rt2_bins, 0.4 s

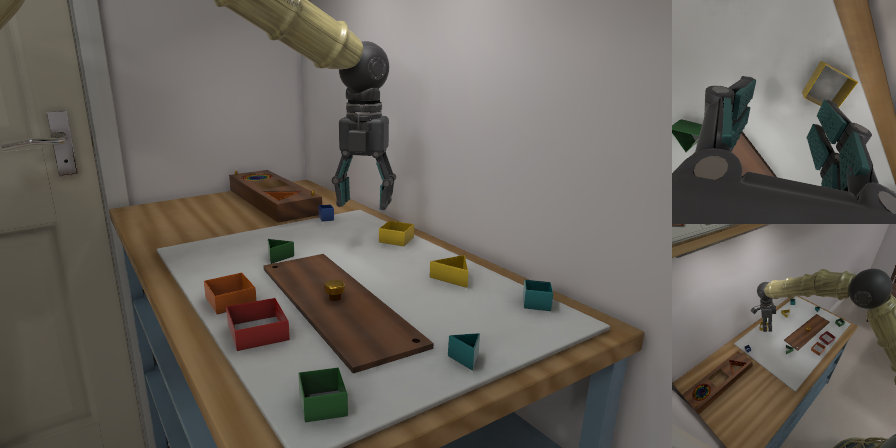R 775 -597 98, 0 0 -100, 21 -98 0, 69. Base. Camera -43 -1012 358, 82 48 -32, 50 -87 -2

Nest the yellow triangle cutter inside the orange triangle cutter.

0 102 59 128 128 128 143 99 128 128 128
